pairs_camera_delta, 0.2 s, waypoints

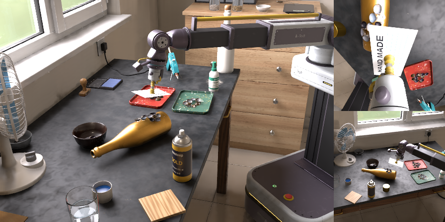R -55 -63 1387, -14 94 31, -88 -26 39, 0. Camera 716, -3 -89 -46

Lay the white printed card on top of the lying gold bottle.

position x=+19 y=+29 z=-31 rotation rx=-0.6 ry=+1.3 rz=+0.8
